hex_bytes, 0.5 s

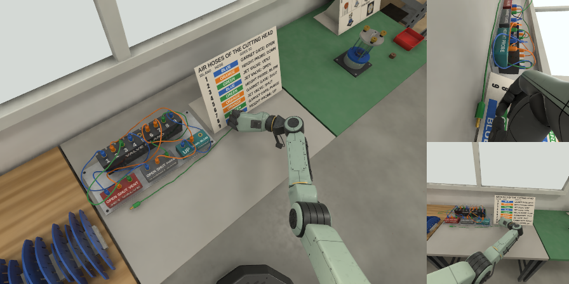R 168 910 609, -32 58 75, -95 -15 -29, 0, tips 22 45 128, 25 68 130, 8 52 90, -13 48 80. Base. Camera 948, 7 88 47, 100 -7 0

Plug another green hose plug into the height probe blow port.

8E67D489F8067FC7EEFEF800800800800800800800800800800800800800800800
